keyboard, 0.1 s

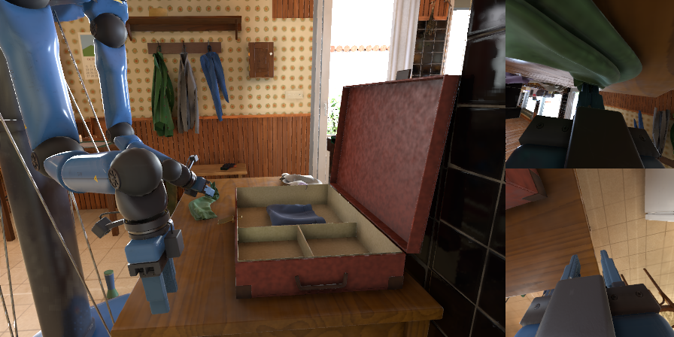R -161 329 418, 9 100 0, 0 0 -100, 40. L -178 358 1051, 46 59 67, -83 1 56, 5. Base. Camera 388, -1 24 97, 100 2 0

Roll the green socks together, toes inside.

L> a1 f2 s2 i2 l2 x2
